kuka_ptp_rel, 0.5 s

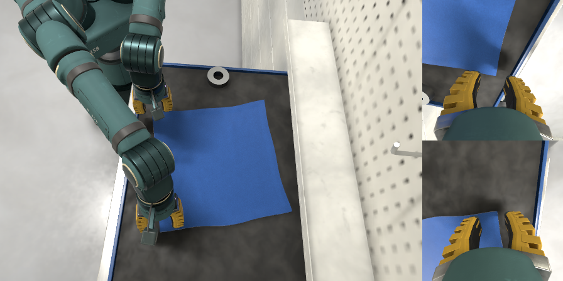R joints 3 63 -5 32 -27 66 34, 793 -313 67, 28 -19 -94, -56 -83 0, 42. L joints -29 55 9 74 -26 66 15, 554 -145 63, 0 0 -100, -56 -83 0, 42. Torso joints 105. Camera 907 -334 713, -26 33 -91, 68 73 7

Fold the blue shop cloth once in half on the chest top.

R: PTP_REL {A1 0.70, A2 1.69, A3 -0.97, A4 4.00, A5 -0.59, A6 -6.39, A7 2.10}
R: GRIP(40.2)
L: PTP_REL {A1 0.64, A2 3.27, A3 -1.16, A4 1.29, A5 -0.87, A6 -4.75, A7 0.96}
L: GRIP(40.2)
